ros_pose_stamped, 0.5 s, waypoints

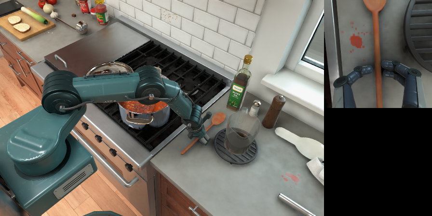R 591 -154 2, 33 0 -94, 0 -100 0, 17, tips 0 -17 108, 10 13 109, -10 16 108. Camera 21 -489 900, 48 47 -74, 69 -72 0
pose: {position: {x: 0.5909, y: -0.1538, z: 0.0018}, orientation: {x: -0.985, y: -0.001, z: -0.170, w: 0.001}}
gripper: {position: 0.0168}
thumb: {thumb_x: 0.0000, thumb_y: -0.0170, thumb_z: 0.1079}
index: {index_x: 0.0097, index_y: 0.0127, index_z: 0.1088}
middle: {middle_x: -0.0097, middle_y: 0.0158, middle_z: 0.1077}

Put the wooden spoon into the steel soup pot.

pose: {position: {x: 0.5906, y: -0.1525, z: 0.0003}, orientation: {x: -0.986, y: -0.002, z: -0.170, w: 0.002}}
gripper: {position: 0.0069}
thumb: {thumb_x: 0.0000, thumb_y: -0.0127, thumb_z: 0.1083}
index: {index_x: 0.0097, index_y: 0.0095, index_z: 0.1096}
middle: {middle_x: -0.0097, middle_y: 0.0106, middle_z: 0.1086}
